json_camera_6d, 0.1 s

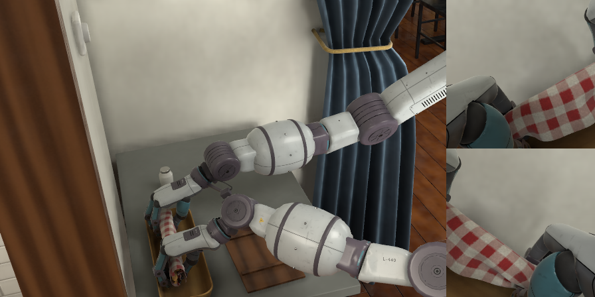R -164 221 1652, -25 86 44, -94 -11 -32, 2, tips 21 45 152, 30 68 154, 6 67 154. L -125 317 1487, -25 86 44, 94 12 31, 1, tips 21 -45 153, 30 -66 155, 6 -66 154. Base. Camera 1912, -9 -85 -52
{"right": {"position": [-0.164, 0.221, 1.652], "rotation": [0.222, 0.496, -0.840, -0.942, -0.114, -0.316], "gripper": 0.002, "thumb": [0.021, 0.045, 0.152], "index": [0.030, 0.068, 0.154], "middle": [0.006, 0.067, 0.154]}, "left": {"position": [-0.125, 0.317, 1.487], "rotation": [-0.220, -0.492, 0.842, 0.942, 0.116, 0.314], "gripper": 0.001, "thumb": [0.021, -0.045, 0.153], "index": [0.030, -0.066, 0.155], "middle": [0.006, -0.066, 0.154]}, "base": [0.000, 0.000, 0.000]}

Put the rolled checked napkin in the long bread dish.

{"right": {"position": [-0.163, 0.224, 1.653], "rotation": [0.222, 0.494, -0.841, -0.947, -0.098, -0.307], "gripper": 0.002, "thumb": [0.022, 0.044, 0.153], "index": [0.029, 0.066, 0.154], "middle": [0.006, 0.067, 0.154]}, "left": {"position": [-0.124, 0.318, 1.488], "rotation": [-0.221, -0.497, 0.839, 0.948, 0.094, 0.305], "gripper": 0.000, "thumb": [0.021, -0.046, 0.153], "index": [0.030, -0.064, 0.154], "middle": [0.006, -0.066, 0.154]}, "base": [0.000, 0.000, 0.000]}
